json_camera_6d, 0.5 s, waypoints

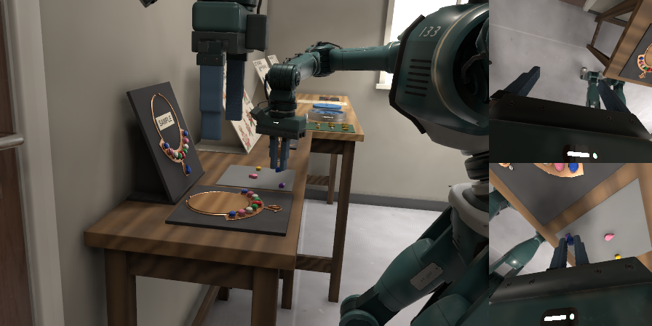R 83 4 1079, -4 96 27, -85 -17 49, 14. L -23 -51 506, -4 96 26, 16 -25 95, 110. Base. Camera 349, 4 -96 -26
{"right": {"position": [0.083, 0.004, 1.079], "rotation": [-0.522, 0.215, -0.826, -0.852, -0.172, 0.494], "gripper": 0.014}, "left": {"position": [-0.023, -0.051, 0.506], "rotation": [-0.986, -0.081, 0.148, 0.164, -0.254, 0.953], "gripper": 0.110}, "base": [0.000, 0.000, 0.000]}

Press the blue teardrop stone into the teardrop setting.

{"right": {"position": [0.073, 0.034, 0.983], "rotation": [-0.962, 0.044, -0.271, -0.272, -0.267, 0.924], "gripper": 0.009}, "left": {"position": [-0.023, -0.051, 0.506], "rotation": [-0.986, -0.081, 0.148, 0.164, -0.255, 0.953], "gripper": 0.110}, "base": [0.000, 0.000, 0.000]}
